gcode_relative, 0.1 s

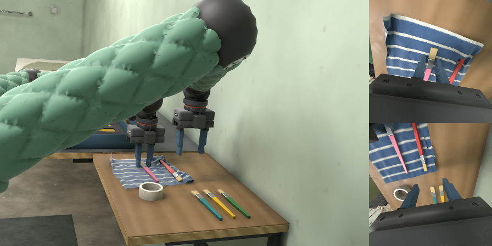R 750 187 107, 0 0 -100, 100 0 0, 60. L 666 340 16, 0 0 -100, 100 0 0, 24. Camera 215 -846 476, 43 87 -24, 90 -41 11

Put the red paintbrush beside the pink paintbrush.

T1 G91 G1 X-0.6 Y1.2 Z-1.9 A0.0 B0.0 C0.0 S56.7
T2 G91 G1 X0.3 Y0.1 Z3.0
